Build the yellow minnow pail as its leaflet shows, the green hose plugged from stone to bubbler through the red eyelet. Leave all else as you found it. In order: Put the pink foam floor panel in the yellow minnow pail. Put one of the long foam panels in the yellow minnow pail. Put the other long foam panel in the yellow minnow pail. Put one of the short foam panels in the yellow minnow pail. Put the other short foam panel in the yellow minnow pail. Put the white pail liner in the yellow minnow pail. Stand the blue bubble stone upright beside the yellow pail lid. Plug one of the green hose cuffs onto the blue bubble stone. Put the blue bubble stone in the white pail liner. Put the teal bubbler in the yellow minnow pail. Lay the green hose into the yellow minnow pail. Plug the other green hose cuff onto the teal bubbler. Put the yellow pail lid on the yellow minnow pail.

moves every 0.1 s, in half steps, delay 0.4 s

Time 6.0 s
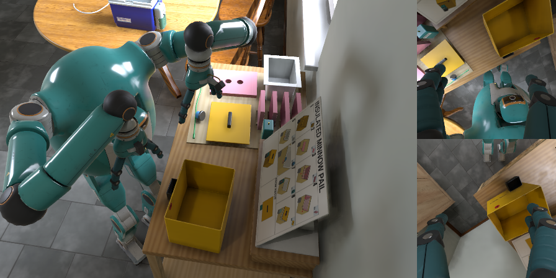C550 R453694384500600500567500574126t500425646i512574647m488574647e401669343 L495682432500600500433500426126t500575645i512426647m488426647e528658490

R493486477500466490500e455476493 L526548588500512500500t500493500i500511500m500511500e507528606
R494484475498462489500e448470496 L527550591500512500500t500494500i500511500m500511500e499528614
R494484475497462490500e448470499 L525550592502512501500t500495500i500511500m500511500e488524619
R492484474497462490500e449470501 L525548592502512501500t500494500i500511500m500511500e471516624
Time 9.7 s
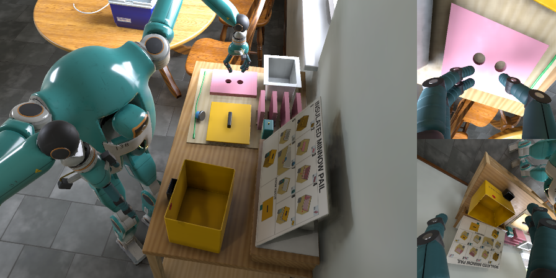C550 R449680360528595514454500589126t500425646i512574647m488574647e371665339 L534757567500600500402500480039t500529645i512473646m488473646e474655576

Lm500515492
Lm500514492
Lm500513491
Lm500511492
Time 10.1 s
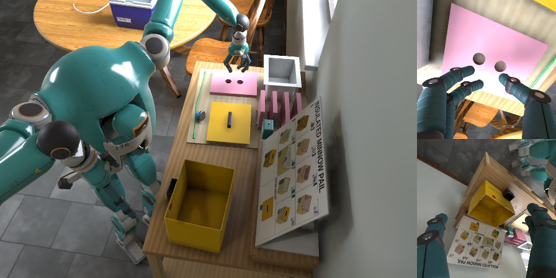C550 R449680360528595514454500589126t500425646i512574647m488574647e371665339 L534756567500600500402500480031t500529645i512473646m488490642e474655576

hold
hold
L498518499m500501499e506510502
L496536499
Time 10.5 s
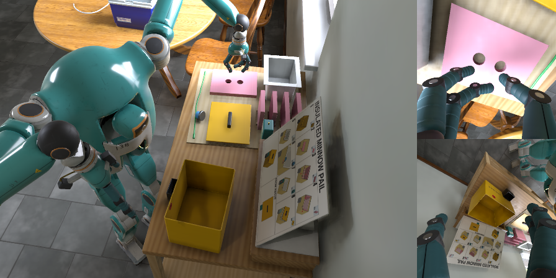C550 R449680360528595514454500589126t500425646i512574647m488574647e371665339 L534756567500600500402500480022t500529645i512473646m488507632e474655576

L493550500
L492554501
L494548501
L497538500
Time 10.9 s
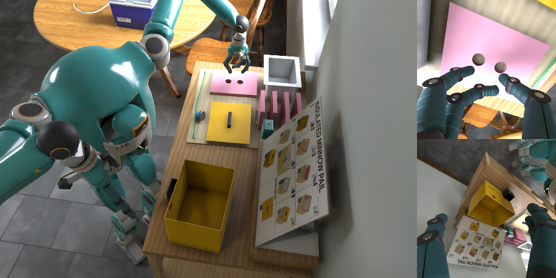C550 R449681360528595514454500589126t500425646i512574647m488574647e371665339 L534759567500600500402500480019t500529645i512473646m488512628e474655577

L499530502
L499526502
hold
L500504500
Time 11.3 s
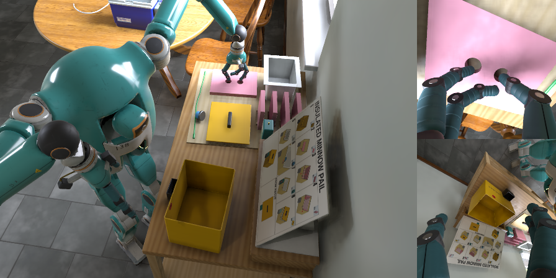C550 R449680360528595514454500589126t500425646i512574647m488574647e371665339 L533770567500600500402500480019t500529645i512473646m488512628e480658576

hold
hold
Lt500488500i500509501
hold
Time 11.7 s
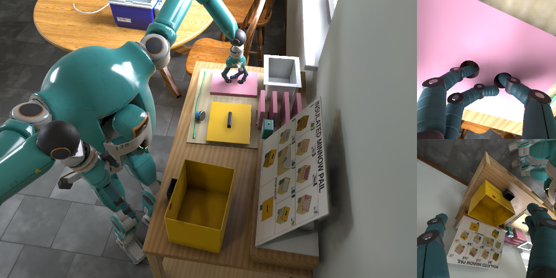C550 R449680360528595514454500589126t500425646i512574647m488574647e371665339 L532774567500600500402500480019t500529645i512473646m488512628e484659575

Lt500490500i500510500
hold
Lt500497500i500506499
Lt500496499i500509498
Lt500494499i500512497
Lt500493498i500514496
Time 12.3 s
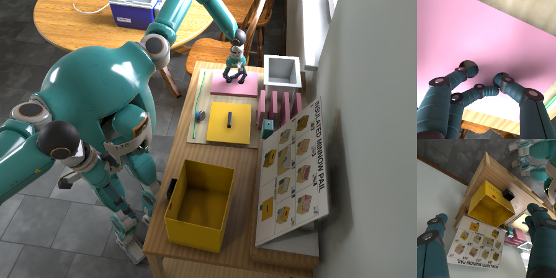C550 R449680360528595514454500589126t500425646i512574647m488574647e371665339 L532774567500600500402500480006t500519646i512480647m488512628e484659575

Lt500492497i500515495
Lt500490496
hold
hold
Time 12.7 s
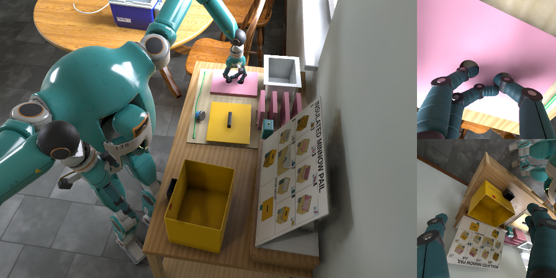C550 R449680360528595514454500589126t500425646i512574647m488574647e371665339 L532774567500600500402500480005t500519646i512482647m488512628e484659575

L500480500
L498456499
L495432494e450484513
L492418481e444482510
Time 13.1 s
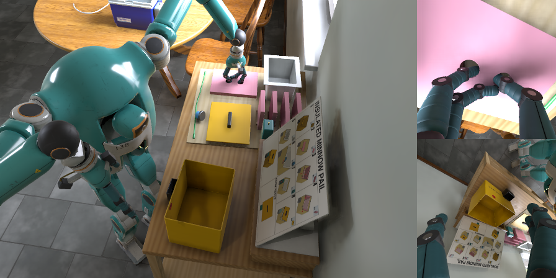C550 R449680360528595514454500589126t500425646i512574647m488574647e371665339 L532774567500600500402500480004t500519646i512482647m488512628e484659575

L479426454e452478504
R501502498 L468442430e464478498
L464452415500498500500e474480495
L466458412499494502500e484484495
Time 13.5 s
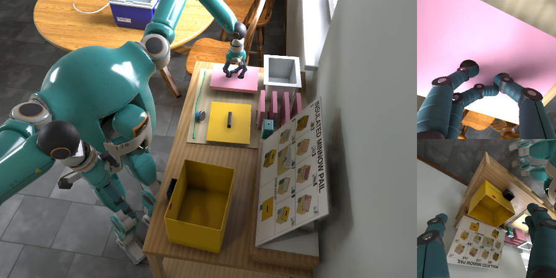C550 R449680360528595514454500589126t500425646i512574647m488574647e371665339 L532763566500600500402500480004t500518646i512482647m488512628e477657576

L471464413499486502500e495490494
L476468416499480502500e506494495
L480472420499474502500e518496493
L485476424500468500500e526498495
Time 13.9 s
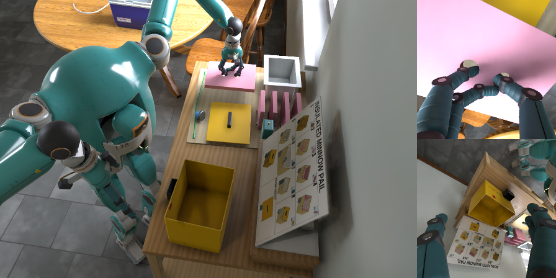C550 R449680360528595514454500589126t500425646i512574647m488574647e371665340 L525750551500600501402501479004t500518646i512482647m488512628e468652576

L487480425500464500500e536502492
L490480424499462502500e539506492
L488480423499460502500e546508489
L488480423500462500500
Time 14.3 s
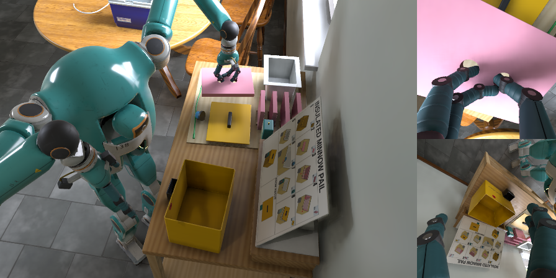C550 R449680360528595514454500589126t500425646i512574647m488574647e371665339 L521743533500600501407500463004t500518646i512482647m488512628e469650575

L489480422498462499500
L489482422499462502500
L490480424499462502500
L490480424500462500500
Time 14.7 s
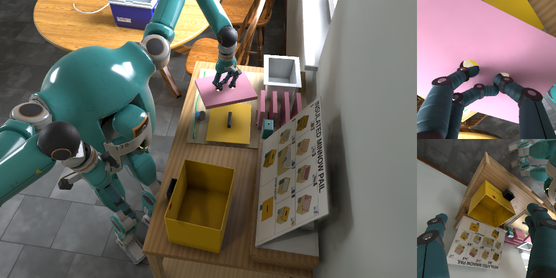C550 R449681360528595514454500589126t500425646i512574647m488574647e371666339 L518739516500600501421500439004t500518646i512482647m488512628e478651573

L490480424500462500500
L490480424500462500500
L490480424498460499500
L489480422498460499500
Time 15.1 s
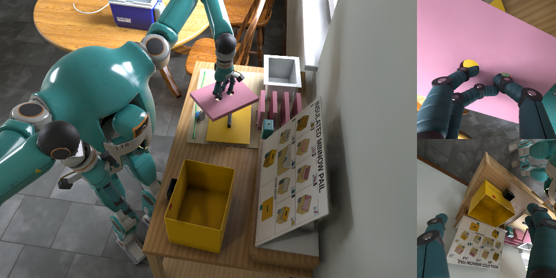C550 R449680360528595514454500589126t500425646i512574647m488574647e371665339 L516735500499600501441500419004t500518646i512482647m488512628e492654568

L489480422500462500500
L489480422500464500500
L489480422500464500500e560524415
Re496496502 L488480420500466500500e551516410
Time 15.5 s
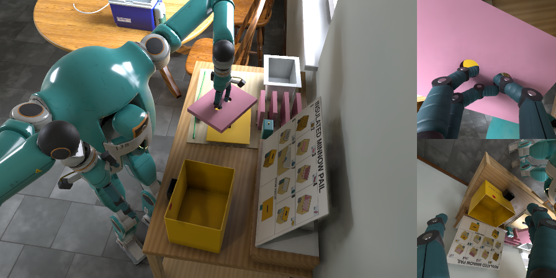C550 R449680360528595514454500589126t500425646i512574647m488574647e371665339 L514730483500600500466500406004t500518646i512482647m488512628e508662559

L486482416500472500500
L485482414497476500500
L483490410499482502500
L481490403500488500500
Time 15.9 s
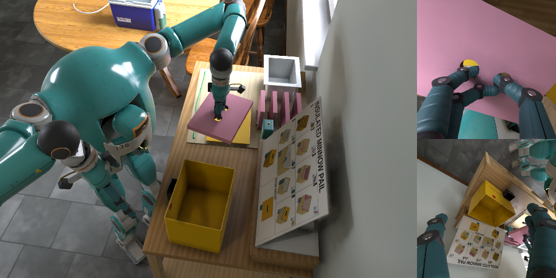C550 R449680360528595514454500589126t500425646i512574647m488574647e371665339 L512726468500600501489501401004t500518646i512482647m488512628e524669542

L477490397
L476492396
L474492392
L473490389498498499500e483494387
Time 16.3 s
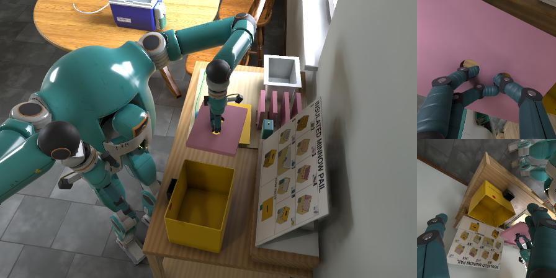C550 R449681360528595514454500589126t500425646i512574647m488574647e371665340 L508723447499600500508500400004t500518646i512482647m488512628e532673520

L474490392e475490393
L473492394e469492399
L473492397
L475494403
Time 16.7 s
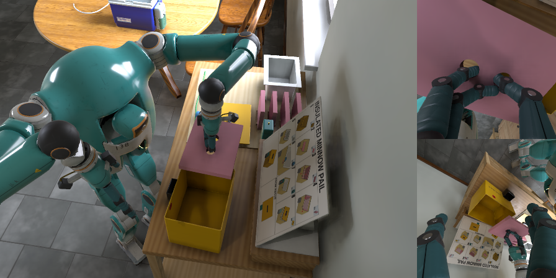C550 R449680360528595514454500589126t500425646i512574647m488574647e371665340 L503721424499600501510501400004t500518646i512482647m488512628e533674494

L483504427
L491520453
L495530474
L498532486
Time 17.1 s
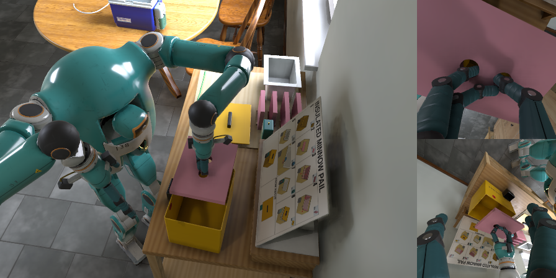C550 R449680360528595514454500589126t500425646i512574647m488574647e371665339 L497719401500600501511501401004t500518646i512482647m488512628e526673471

L499520494
hold
hold
hold
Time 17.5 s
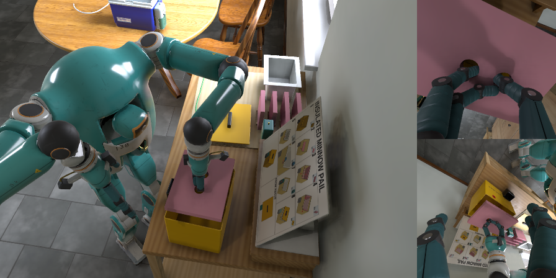C550 R449680360528595514454500589126t500425646i512574647m488574647e371665339 L495723392500600501510501401004t500518646i512482647m488512628e521674461

L500512500502500501500
L500524500503500500500
L500528500503500500500
L498522499
L498518499
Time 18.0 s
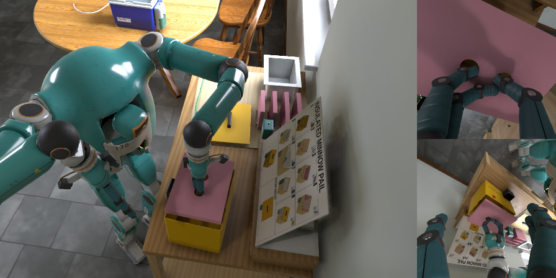C550 R449680360528595514454500589126t500425646i512574647m488574647e371665339 L495725391500600500510500401004t500518646i512482647m488512628e521676461

L500516500
L500516500
L500516500
L500516500
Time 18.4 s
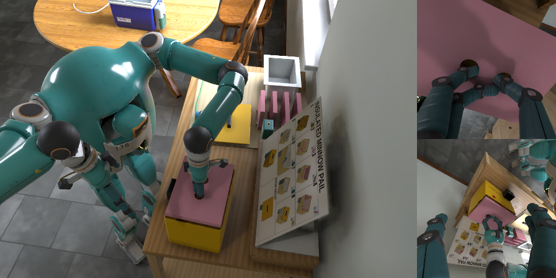C550 R449680360528595514454500589126t500425646i512574647m488574647e371665339 L495730391500600502511502401004t500518646i512482647m488512628e521678460

L502514501
L502510501
hold
L500500500
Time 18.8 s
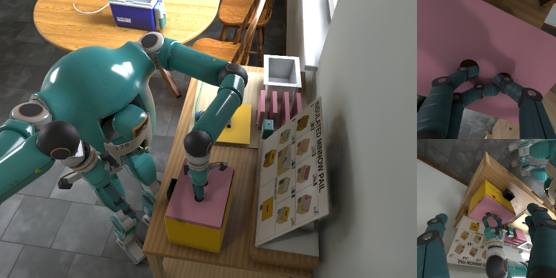C550 R449680360528595514454500589126t500425646i512574647m488574647e371665339 L495734391500600502510502401004t500518646i512482647m488512628e521680460

hold
L500502500
L500518500
L500536500
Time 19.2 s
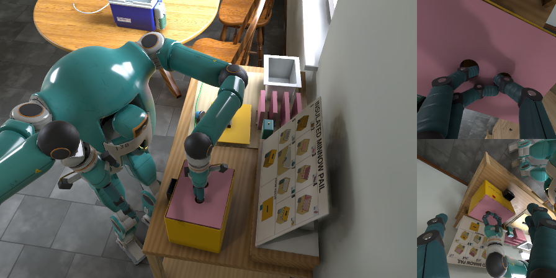C550 R449680360528595514454500589126t500425646i512574647m488574647e371665339 L495736391500600502510502401004t500518646i512482647m488512628e521681460

L500552500
L500562500
L500568500
L500566500
L500566500
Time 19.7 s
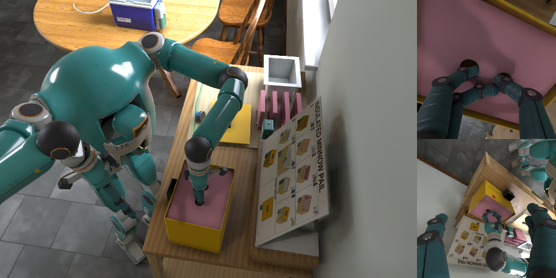C550 R449680360528595514454500589126t500425646i512574647m488574647e371665339 L495741391500600502510502401004t500518646i512482647m488512628e521683460

L500568500
L500566500
L500562500
L502548501
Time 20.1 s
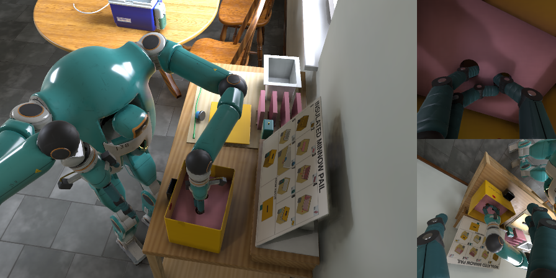C550 R449680360528595514454500589126t500425646i512574647m488574647e371665339 L495754391500600502510502401004t500518646i512482647m488512628e521691460

L500536500
L500528500
L500522500
L500512500
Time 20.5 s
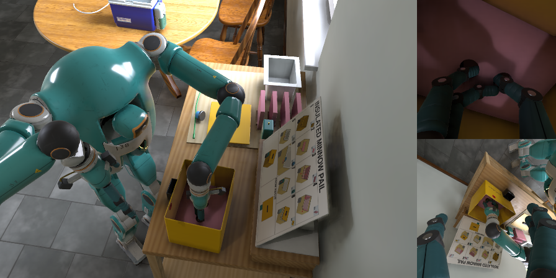C550 R449680360528595514454500589126t500425646i512574647m488574647e371665339 L495769391500600502511502401004t500518646i512482647m488512628e520698460

hold
hold
hold
L500500500t500509500i500489500
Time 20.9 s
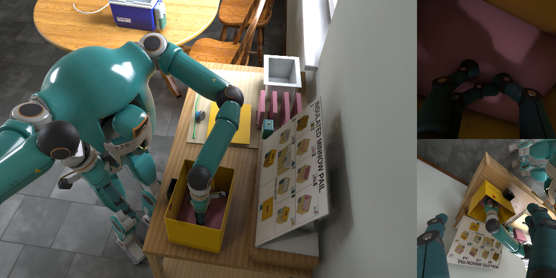C550 R449680360528595514454500589126t500425646i512574647m488574647e371665339 L495775391500600502510502401004t500518646i512482647m488512628e520702459

Lt500513499i500490499
hold
Lt500506500i500489500
Lt500497500i500494500
Lt500493500
Lt500493500i500499500
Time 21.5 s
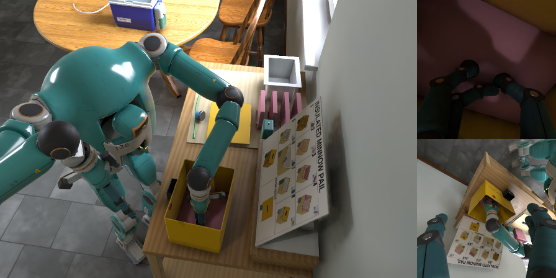C550 R449680360528595514454500589126t500425646i512574647m488574647e371665339 L495775391500600502510502401012t500524645i512477647m488512628e520702459

hold
hold
hold
hold
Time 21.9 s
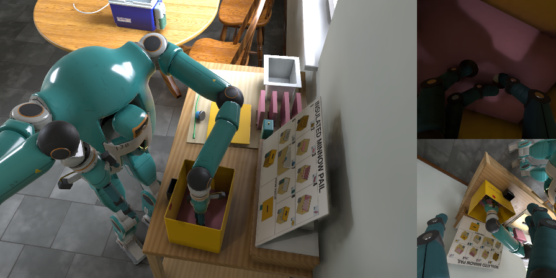C550 R449680360528595514454500589126t500425646i512574647m488574647e371665339 L495775391500600502510502401019t500527645i512469647m488512628e520702459

L500484500t500504500i500506500m500471516
L500466500
L500452500m500474513
L500444500m500480507
L501430498m500488504
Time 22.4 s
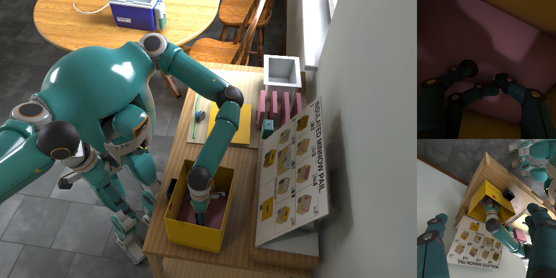C550 R449680360528595514454500589126t500425646i512574647m488574647e371665339 L495775391500600502510502401015t500523645i512469647m488512628e520702459

L501418498
L500414500
L500412500
L498410499
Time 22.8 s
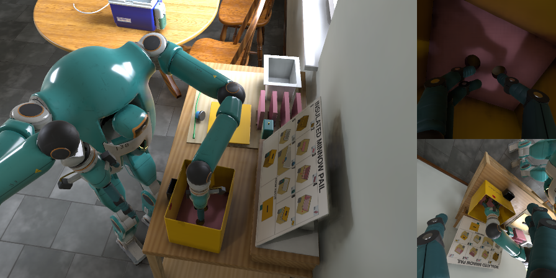C550 R449680360528595514454500589126t500425646i512574647m488574647e371665339 L495766391500600502510502401030t500526645i512475647m488483644e521697460

L500412500
L505418504500498500500
L513428512500494500500
L533452535501484498500
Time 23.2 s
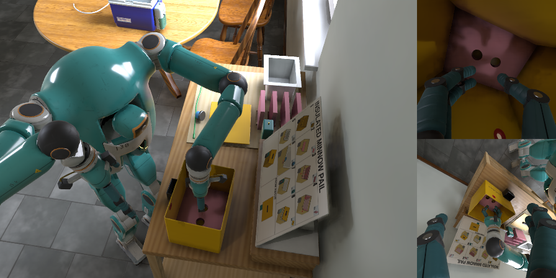C550 R449680360528595514454500589126t500425646i512574647m488574647e371665339 L495747391500600501510501401034t500526645i512475647m488475647e522687460

L555476560502474501500
L570492573500466500500
L575496580500464500500
L577496581500464500500
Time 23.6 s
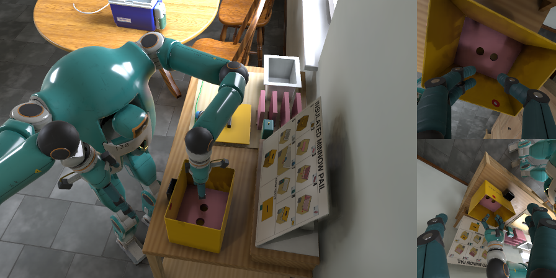C550 R449680360528595514454500589126t500425646i512574647m488574647e371665339 L496730392500600501512501401034t500526645i512475647m488475647e522678461

L575498580500464500500
L575500580500464500500
L575500577500464500500
L576498578502464501500
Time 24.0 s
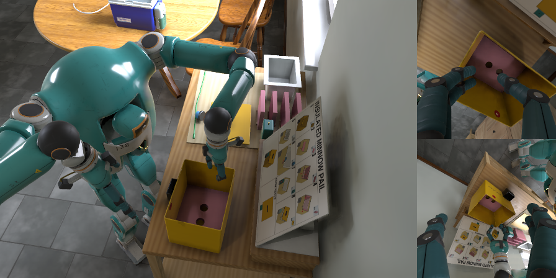C550 R449680360528595514454500589126t500425646i512574647m488574647e371665339 L508726405500600501532501405034t500526645i512475647m488475647e530676478

L576498578503464500500
L575496577501462498500
L575496577498462499500
L575496580500464500500e488486572
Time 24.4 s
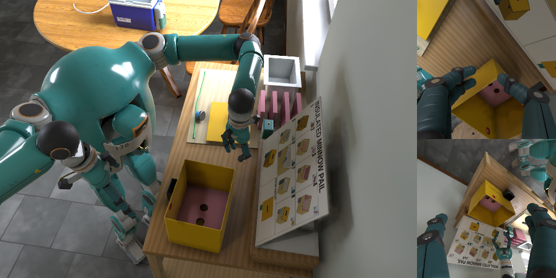C550 R449680360528595514454500589126t500425646i512574647m488574647e371665339 L526726424500600500559500419034t500526645i512475647m488475647e534676498

L574500581500464500500
L575498580501464498500
L575500580501464498500
L575500580500466500500
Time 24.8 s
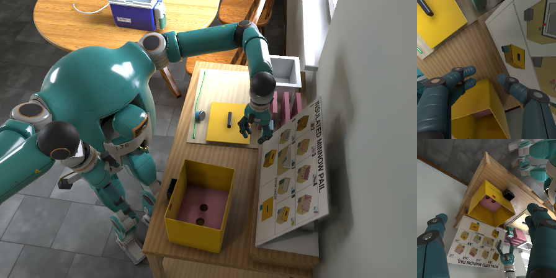C550 R449680360528595514454500589126t500425646i512574647m488574647e371665339 L543725441500600500579500438034t500526645i512475647m488475647e533675515

L578502579498468499500
L576508578501472498500
L574514574501478498500
L572524570500484500500
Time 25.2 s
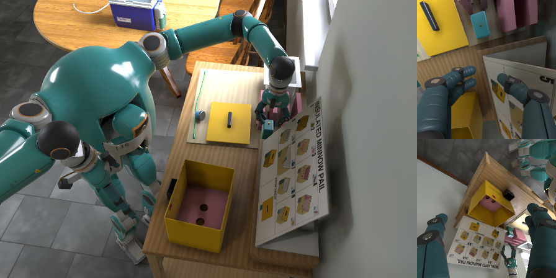C550 R449681360528595514454500589126t500425646i512574647m488574647e371665340 L559725459500600500592500462034t500526645i512475647m488475647e530673527

L574530568500488500500
L573536566501492498500
L567536561
L551530546
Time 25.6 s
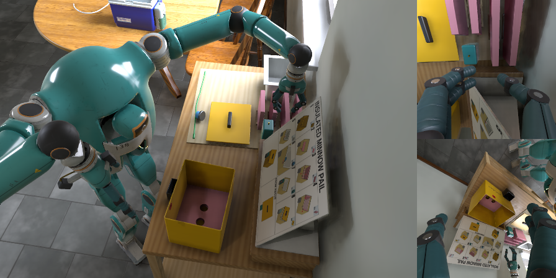C550 R449680360528595514454500589126t500425646i512574647m488574647e371665340 L575726475500600500598500482034t500526645i512475647m488475647e528673533

L535520529
L518510513
hold
hold
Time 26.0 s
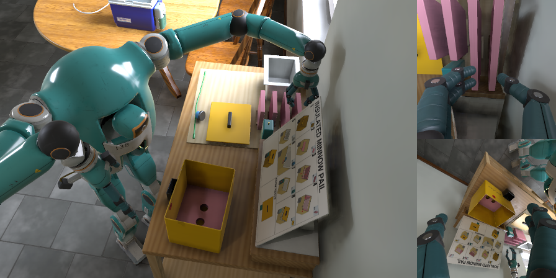C550 R449680360528595514454500589126t500425646i512574647m488574647e371665340 L590734490499600500599501488034t500526645i512475647m488475647e529677533

hold
L499514502
L497530500
L496542502500498500500
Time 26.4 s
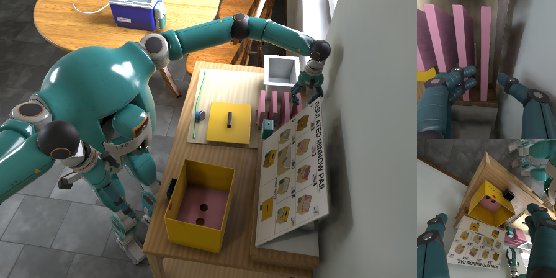C550 R449680360528595514454500589126t500425646i512574647m488574647e371665340 L595736494500600500599500488034t500526645i512475647m488475647e530679531

L495546504
L496544505
L499534502e500504500
L500528500
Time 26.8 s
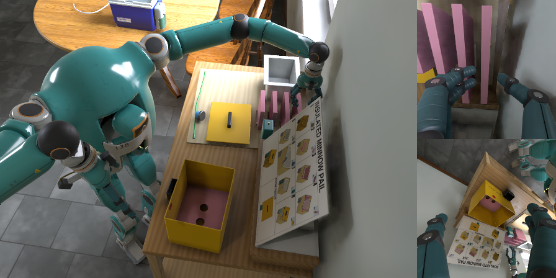C550 R449680360528595514454500589126t500425646i512574647m488574647e371665340 L595739494500600500599500488034t500526645i512475647m488475647e530680532

L501522498
L500516500
hold
hold
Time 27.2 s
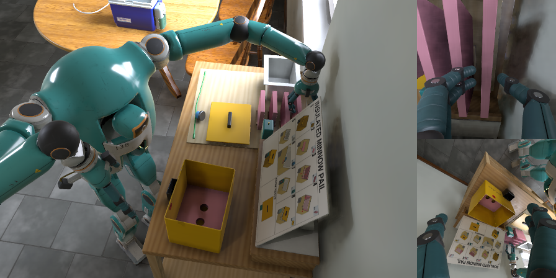C550 R449680360528595514454500589126t500425646i512574647m488574647e371665340 L594748495500600500599500489034t500526645i512475647m488475647e530682532

hold
Lt500492500i500508500m500508500
Lt500489500i500512500m500512500
Lt500489500i500512500m500512500
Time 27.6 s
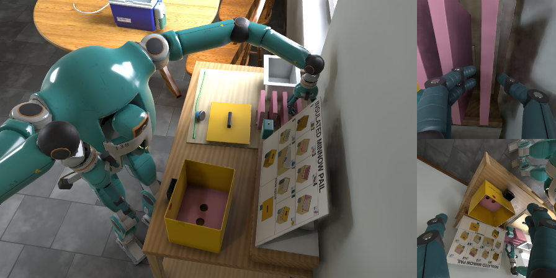C550 R449680360528595514454500589126t500425646i512574647m488574647e371665340 L594752495500600500599500489034t500526645i512475647m488475647e530683532

Lt500498499i500503499m500503499
Lt500491496i500507497m500507497
Lt500483492i500512494m500512494
Lt500478490i500516493m500516493
Li500517493m500517493
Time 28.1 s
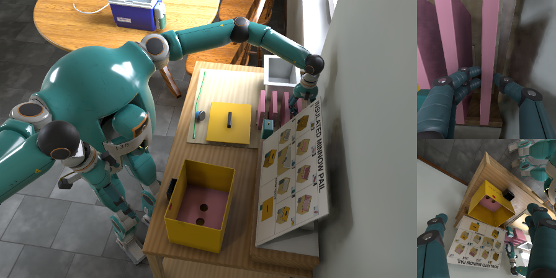C550 R449680360528595514454500589126t500425646i512574647m488574647e371665340 L594752495500600500599500489016t500517646i512485647m488485647e530683532

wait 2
L498480499t500480490
L498458499
L500430500
L499410502
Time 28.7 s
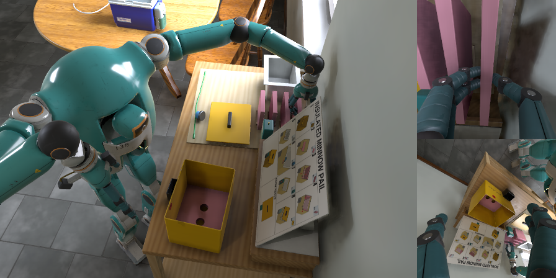C550 R449680360528595514454500589126t500425646i512574647m488574647e371665340 L594752495500600500599500489012t500515644i512486646m488486646e530683532

L500396500
L497398500
L478412496
L455430493
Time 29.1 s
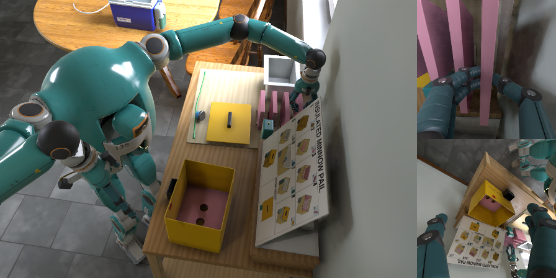C550 R449680360528595514454500589126t500425646i512574647m488574647e371665340 L594743494500600500599500489012t500515644i512486646m488486646e530680533

L428454488
L406474484
L395484486
L394484485
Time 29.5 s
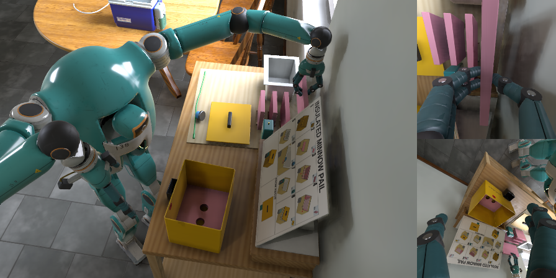C550 R449680360528595514454500589126t500425646i512574647m488574647e371665340 L592722494500600500599500489012t500515644i512486646m488486646e529673533

L397486480
L403486472499502502500
L410486459499504502500
L419486448499506502500
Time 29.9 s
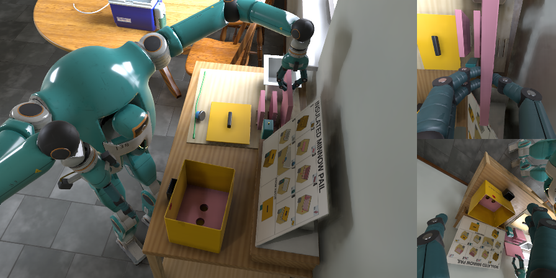C550 R449680360528595514454500589126t500425646i512574647m488574647e371665340 L574715491501600500599499489012t500515644i512486646m488486646e522668544

L427488437499508502500
L434488428498510499500e525498461
L443488416498512499500e534498443
L450488407498512499500
